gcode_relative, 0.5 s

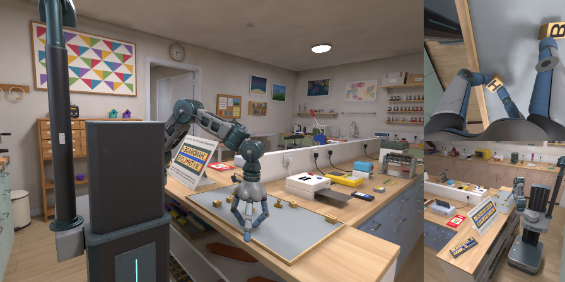R -347 -359 37, 0 0 -100, -76 -65 0, 23, tips 0 -20 156, 114 0 146, 0 21 156, -113 0 147. Base. Camera -827 182 417, 79 -60 -13, -60 -80 3

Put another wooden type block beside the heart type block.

G91 G1 X24.8 Y-1.1 Z53.6 A-0.4 B-0.1 C1.9 S21.9
